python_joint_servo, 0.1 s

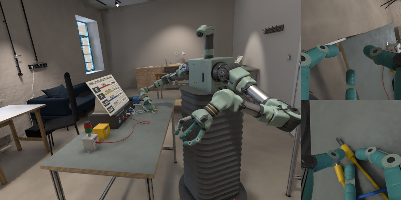R joints 19 71 -36 65 -91 113 -158, 322 -466 18, -11 77 -62, 10 -62 -78, 21, tips 0 -19 146, 16 8 146, -17 7 146. L joints -11 62 22 129 79 -75 -142, 465 421 189, 78 -14 -62, 61 -11 79, 46, tips 0 31 147, 26 -15 146, -27 -15 146. Torso joints 421. Base. Camera 766 1011 546, -28 -92 -27, -95 31 -9
right.servo_j([0.327, 1.241, -0.634, 1.132, -1.583, 1.967, -2.765])
right.gripper.move(0.021)
right.move_thumb(0.000, -0.019, 0.146)
right.move_index(0.016, 0.008, 0.146)
right.move_middle(-0.017, 0.007, 0.146)
left.servo_j([-0.193, 1.078, 0.386, 2.244, 1.384, -1.312, -2.477])
left.gripper.move(0.046)
left.move_thumb(0.000, 0.031, 0.147)
left.move_index(0.026, -0.015, 0.146)
left.move_middle(-0.027, -0.015, 0.146)
torso.move(0.421)
base.move(0.000, 0.000, 0.000)

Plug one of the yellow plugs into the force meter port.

right.servo_j([0.325, 1.236, -0.636, 1.131, -1.585, 1.963, -2.764])
right.gripper.move(0.024)
right.move_thumb(0.000, -0.019, 0.147)
right.move_index(0.017, 0.011, 0.147)
right.move_middle(-0.017, 0.012, 0.147)
left.servo_j([-0.191, 1.078, 0.384, 2.243, 1.383, -1.312, -2.476])
